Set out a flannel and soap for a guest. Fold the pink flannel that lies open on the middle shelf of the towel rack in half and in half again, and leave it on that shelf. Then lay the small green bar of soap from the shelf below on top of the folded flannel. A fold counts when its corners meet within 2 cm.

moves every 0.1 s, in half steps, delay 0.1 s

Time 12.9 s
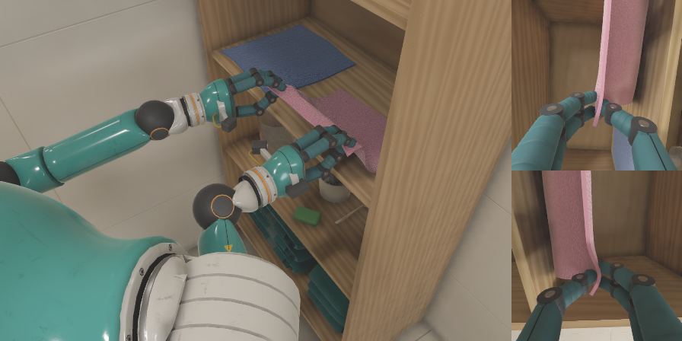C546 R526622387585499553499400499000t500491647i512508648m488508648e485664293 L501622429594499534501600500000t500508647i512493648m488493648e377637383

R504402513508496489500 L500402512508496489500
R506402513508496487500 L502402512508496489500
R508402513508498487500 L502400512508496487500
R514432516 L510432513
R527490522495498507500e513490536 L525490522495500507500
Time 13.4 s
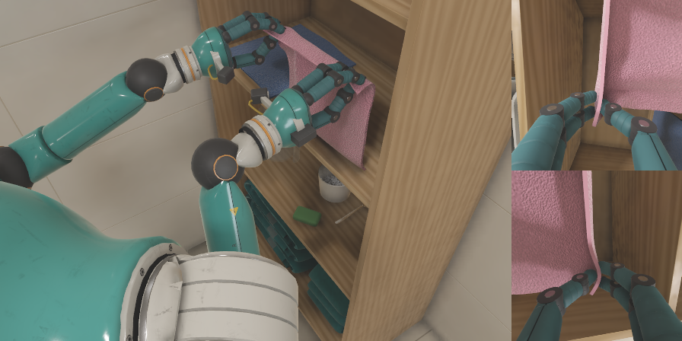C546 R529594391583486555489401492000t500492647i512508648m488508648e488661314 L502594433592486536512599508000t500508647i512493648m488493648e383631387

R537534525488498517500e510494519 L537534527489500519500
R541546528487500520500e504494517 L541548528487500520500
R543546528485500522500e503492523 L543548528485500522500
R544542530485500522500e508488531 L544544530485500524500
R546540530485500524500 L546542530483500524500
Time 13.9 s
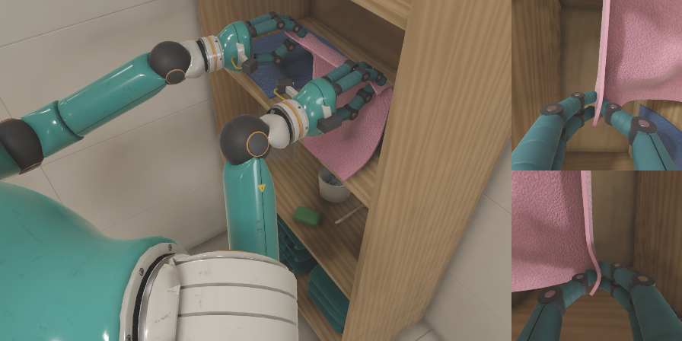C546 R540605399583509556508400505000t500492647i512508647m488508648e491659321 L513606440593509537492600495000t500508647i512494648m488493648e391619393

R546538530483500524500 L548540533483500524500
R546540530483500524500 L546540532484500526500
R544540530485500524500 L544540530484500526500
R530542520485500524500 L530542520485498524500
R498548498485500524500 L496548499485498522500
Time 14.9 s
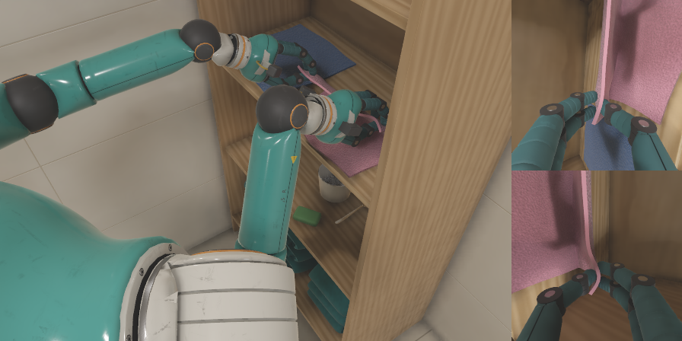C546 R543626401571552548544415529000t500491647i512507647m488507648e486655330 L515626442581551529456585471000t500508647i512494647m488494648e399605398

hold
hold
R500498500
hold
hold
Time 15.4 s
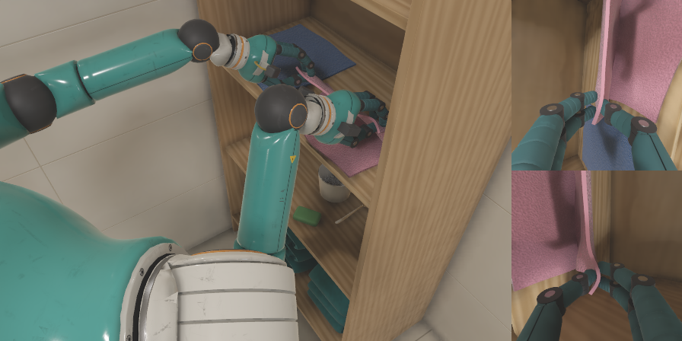C546 R543626401571553547544415529000t500491647i512508647m488507648e486655331 L515626442581551529456585471000t500508647i512494647m488494648e399605398

L500500500
R494508497500502502500 L498508500500502502500
R481524491497506506500 L496524499497506506500
R472536486495510507500 L492536499495508507500
R470538486495510507500e476506483 L492538499495510507500
R470536486495510507500 L492536499495510507500
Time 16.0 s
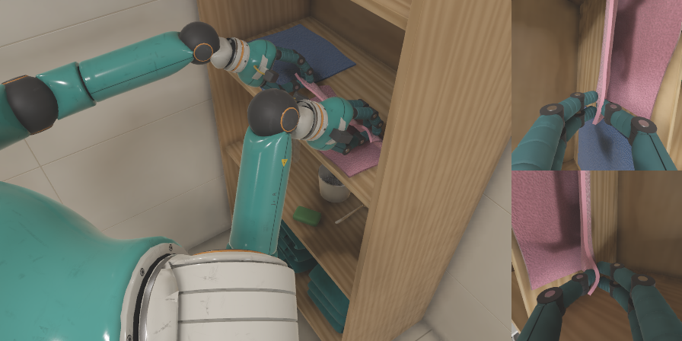C546 R538631399571557542549418529000t500491647i512507647m488507648e482656328 L514631442580555524452582471000t500508647i512494647m488494648e400606397

R472536486495510509500 L492536499495510509500
R477528489497508508500 L492528499497508508500
R489514494 L496514499
hold
hold
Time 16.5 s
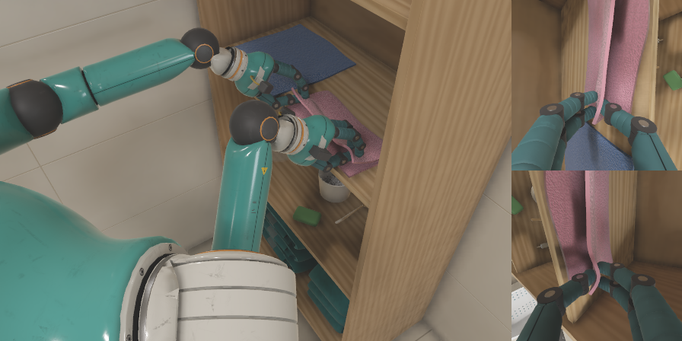C546 R533638396570561537555421528000t500491647i512507647m488507648e477656325 L513638441578560517445579472000t500508647i512494647m488494648e401606396

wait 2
R500498500t500512494i500492497m500491496 L500496500t500491496i500506497m500508496
R500496500t500504496i500498498m500498497 L500494500t500504498i500494499m500495498
R502494500t500495498i500506499m500506498 L500494502t500519499i500482499m500480499
Rt500492498i500508499m500509499 L499494504t500523499i500482499
R500496500t500492499i500509500m500510500 L494494513t500520500i500480500m500480500
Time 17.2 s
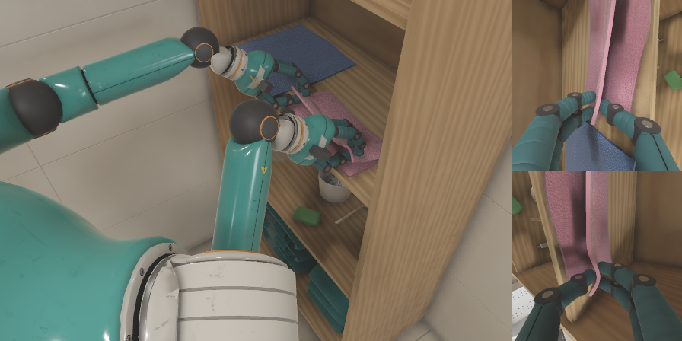C546 R533637396570561536555421528004t500489645i512510646m488509646e477656326 L513637442578560517445579472017t500518646i512484646m488484647e401606396

R496496499t500495500i500505500m500506500 L487494524t500510500
R485496494m500502500 L484492532i500493500
R474496486 L478492527m500498500
R468498482 L458496500
R468498482 L437504473502498498500
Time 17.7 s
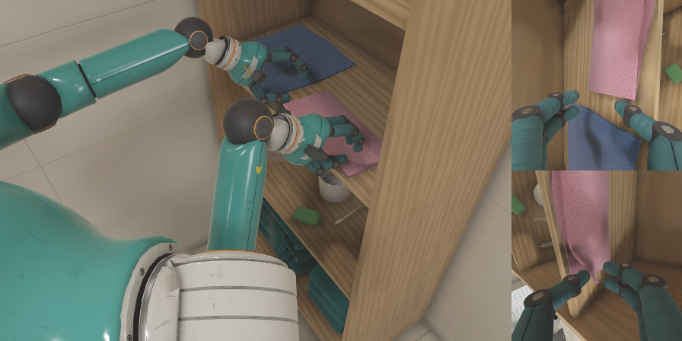C546 R530636395570561537555421528017t500483645i512516646m488516646e475656325 L509636448578560517445579472046t500532646i512469646m488469647e400604397

R475490473501500496500 L447522459512490483500
R485484462503500492500 L474534454524484469500
R492482457505500491500 L492538451527484463500e449616445
R494480457505500491500 L498532455527482461500e480640411
R496486469 L495536461527478461500e502648377
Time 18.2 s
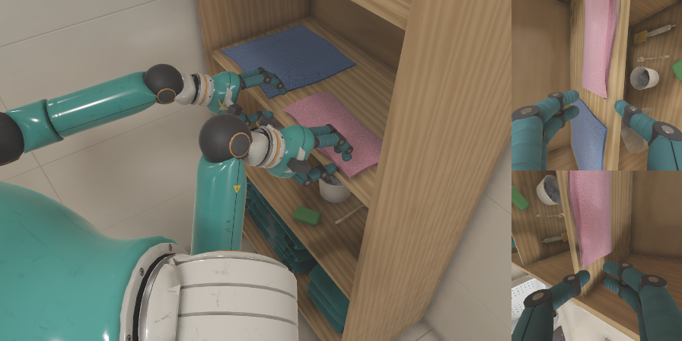C546 R524633386573557538551418526017t500482645i512516646m488516646e471658318 L499641438585541533464591480046t500532646i512469646m488469647e379624393

R500494486501500496500 L493538463530476460500e522638350
L516528486522482471500
R502500500500502500500 L550516519510492487500
L571506540
L571504544
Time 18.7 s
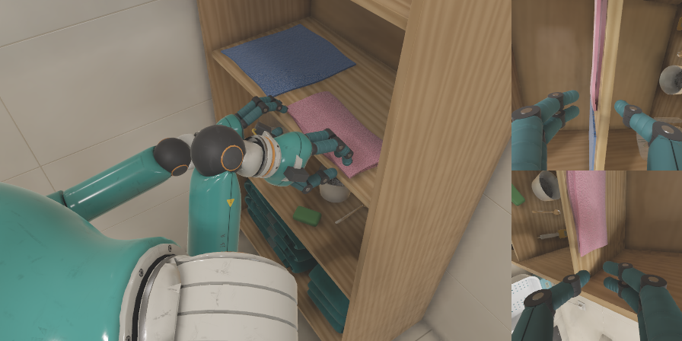C546 R524631382575554539548416525017t500482645i512516646m488516646e471659315 L503648433586508551493600496046t500532646i512469646m488469647e387648368

L551518529
L521540511
L502538502
R498500502 L498518498
L485508488i500502500
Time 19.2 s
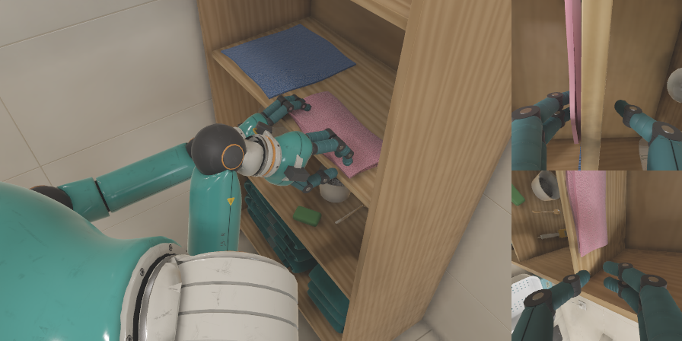C546 R524631382575554538548416525017t500482645i512516646m488516646e471659315 L514653440586508551493600496048t500532646i512467646m488468647e400642371

L465506475m500503499
R500500500 L452506467i500505500m500504499
L448504465
L462494471500494502500i500506500m500505499
L479482479500488502500i500506499m500505499
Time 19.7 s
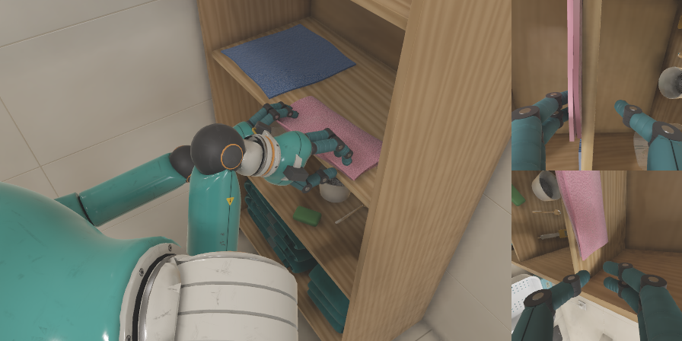C546 R523631382575554538548416525017t500482645i512516646m488516646e471659315 L505654433586508551493600496049t500532646i512466647m488466647e391649366

L488470482500484500500i500506499m500505499
L490464485500482500500i500502499m500501500
L493476491500488500500i500499500m500499501
L496490497500494500500i500497500m500498501
hold
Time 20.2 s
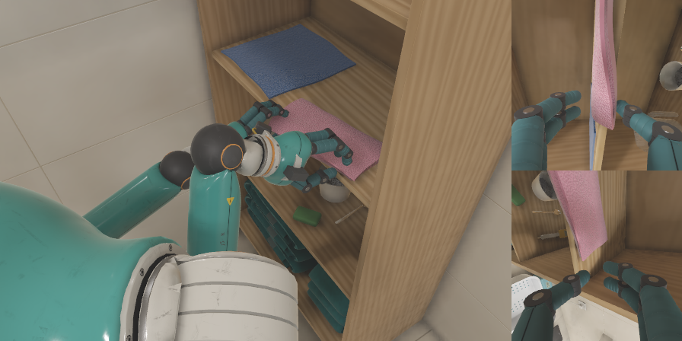C546 R523631382575554538548416525017t500482645i512516646m488516646e471659315 L501647429579509561493600495044t500532646i512471646m488471646e394655352

Lm500499500
hold
Rt500498500i500502500m500503500 Lt500498500i500501500m500502500
R497526492509506495500t500489500i500511500m500511500e504514454 Lt500495500i500505500m500505500
R492562483522514489500t500481500i500519500m500519500e504524396 Lt500495500m500505500
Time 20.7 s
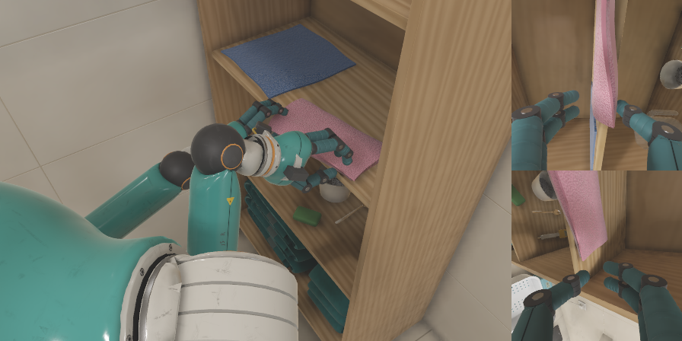C546 R523632382575554539548416524019t500481645i512517646m488518646e471659315 L501647429578509562493600495045t500532646i512470646m488470647e395655351

R487584476530518484500t500476500i500525500m500524500e504520367 Lt500495500i500505500m500505500
R485588476534516484500t500474500i500527500m500527500e507510376 Lt500495500i500505500m500505500
R485590476534516484500t500479500i500522500m500522500e512504397 Lt500495500i500504500m500505500
R487588476533516482500e517500422 Lt500495500i500504500m500506500
R489586476533514482500 Lt500495500i500504500m500505500
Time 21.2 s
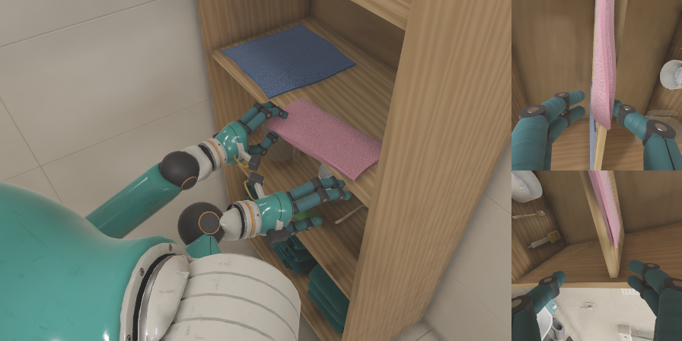C546 R520656375589527537534407488090t500446646i512553647m488553647e474663282 L501647429578509562493600495028t500523646i512477646m488479647e395655351

R489586476534512484500 Lt500495500i500504500m500506500
R487576492533504496500 Lt500495500i500504500m500506500
R486564516528494514500 Lt500495500i500504500m500506500
R488556531525490526500 Lt500495500i500504500m500506500
R487552537522488531500 Lt500495500i500504500m500506500
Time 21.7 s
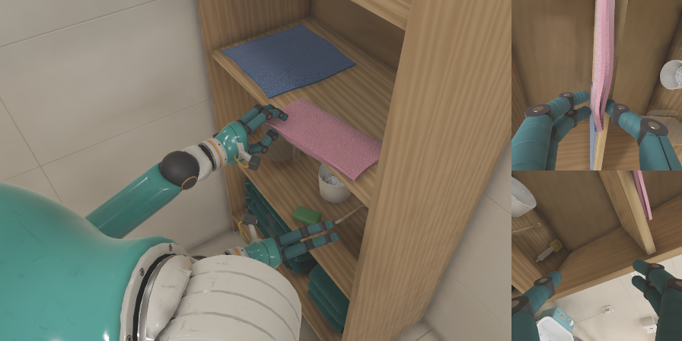C546 R517675375589517541534413464093t500444646i512555647m488555647e477663277 L501647429578509562493600495014t500516646i512483646m488486647e395655351

R487550541520486533500 Lt500495500i500504500m500506500
R487550541518486535500 Lt500495500i500504501m500506500
R487552541518488535500 Lt500495500i500504501m500506500
R487552539516490534500 Lt500494499i500505500m500507499
R487550541514490534500e516504516 L502484498515502510500t500493499i500507499m500508499
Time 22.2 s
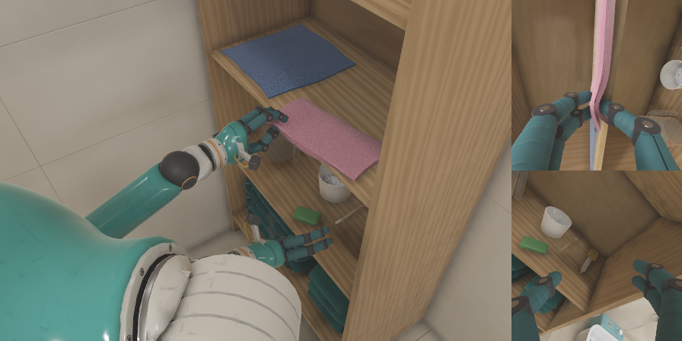C546 R512691387574536557565438455093t500444646i512555647m488555647e479663280 L501647429578509562493600495004t500511647i512487648m488492648e395655351

R487550541511490536500e517504520 L507462493535504523500t500497499i500508499
R488550541509492536500e513502524 L512450489548504531500i500508499m500504498
R487552539507494535500e511502526 L514450488550504533500i500508499
R490536527503496525500 L518456484550504533500i500509498
R496514512501498510500 L523462481550504533500t500494498i500505498m500505498
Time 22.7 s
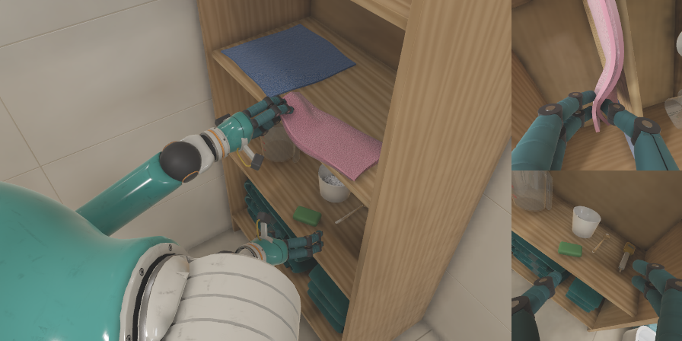C546 R509704397558550564582464455093t500444646i512555647m488555647e482664285 L504636427578505562470590531003t500512647i512491649m488493648e393653357

L525466477550504533500t500491496i500507496m500508497
L523468477550502533500t500488495i500509496m500510496
L525470477548502533500t500487494i500511495m500511495
L527474475548502533500
L528482473548502535500
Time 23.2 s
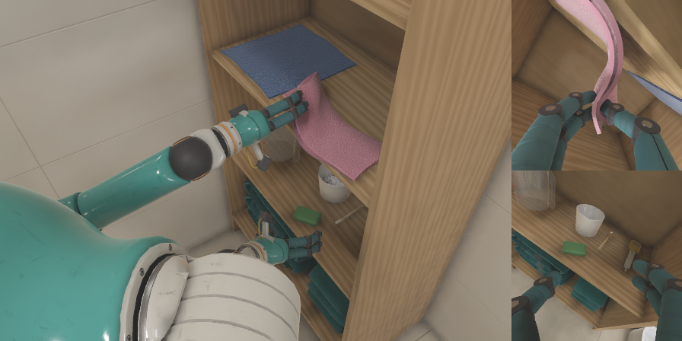C546 R508704398556552564583465455093t500444646i512555647m488555647e483664286 L511626420579500561447548570001t500511647i512492648m488496647e395647366

L530486472548502537500
L530488474548502537500
L530490474546502536500
L530494472546502536500m500509496
L530500472543502538500
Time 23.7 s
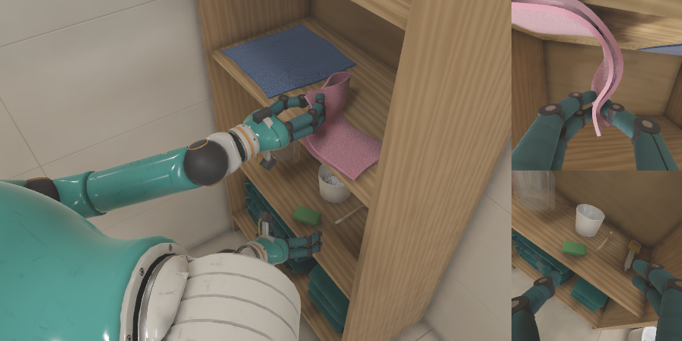C546 R508704398557552564583465455093t500444646i512555647m488555647e483664286 L519623412580500560440493580001t500511647i512492648m488496647e399638375

L532506472541504542500
L532508472541504544500
L532510472541506544500e530446530
L532510470541508542500e533446525
L528514473539508543500e534446521
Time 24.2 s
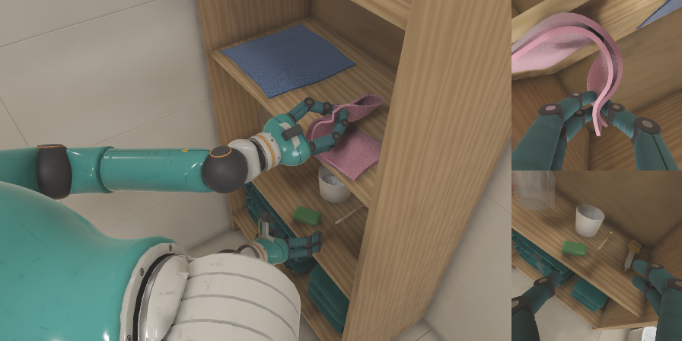C546 R508704398557551564582465455093t500444646i512555647m488555647e483664286 L527625405581508558455446571001t500512647i512492648m488496647e405628382

L526520475534508547500i500510496
L525522477532510549500
L525522477532512549500
L523520479528514550500
L519518482520516549500
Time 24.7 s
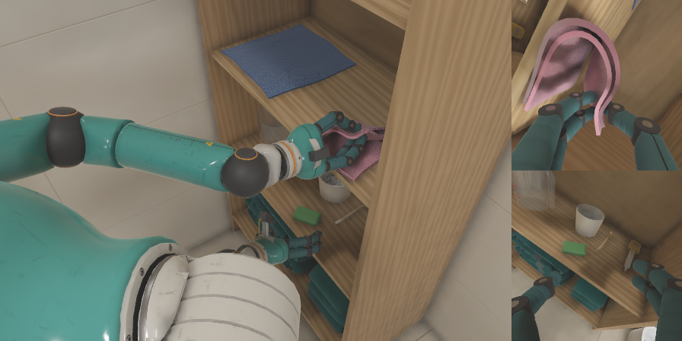C546 R508704398557551564582465455093t500444646i512555647m488555647e483664286 L535632398578528556498412547001t500511647i512492648m488495647e417609386

L516514488513516550500
L513512492508516549500
L511510493504518549500
L509510493502518547500
L507506493502514533500
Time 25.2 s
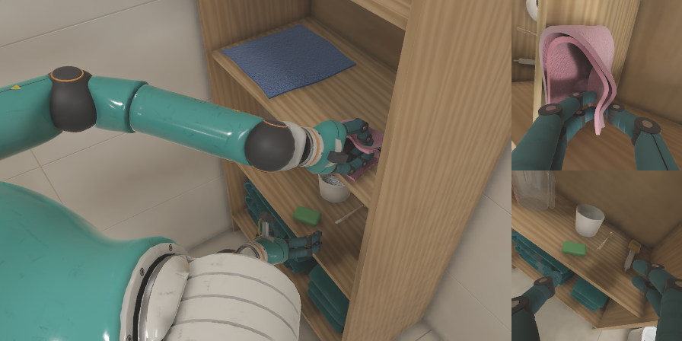C546 R508704398557551564582465455093t500444646i512555647m488555647e483664286 L538635396569555548540416537001t500511647i512492648m488495648e425595385

L503502494500506514500
L500502500
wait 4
Lt500490496i500507497m500506497
Lt500499498i500499498m500497498
Lt500507499i500491499m500488499
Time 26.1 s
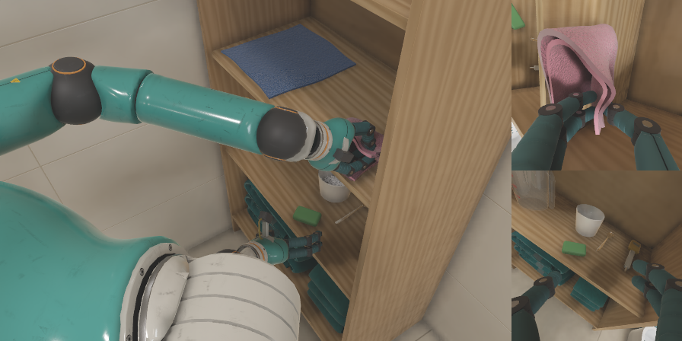C546 R508704398556552564583465455093t500444646i512555647m488555647e483664286 L539636395564561546550421535001t500511647i512492648m488494648e428590383

Lt500509499i500490499m500487499
Lt500509500i500490500m500489500
Lt500504500i500495500m500495500
hold
Lt500499500
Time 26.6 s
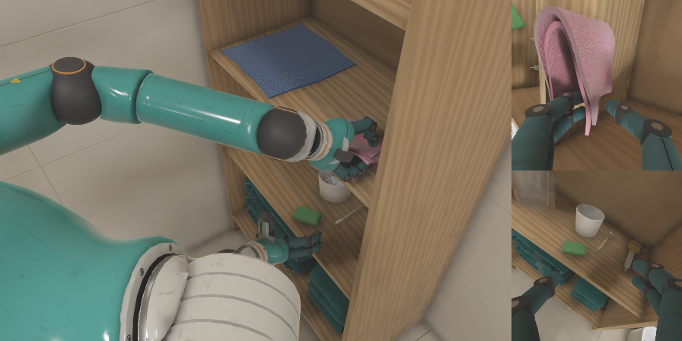C546 R508704398557552564583465455093t500444646i512555647m488555647e483664286 L539636395564561546550421535022t500520646i512480647m488481647e428590383

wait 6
L491500495
L480500485
L474500482
L472500482
L467494471499500496500
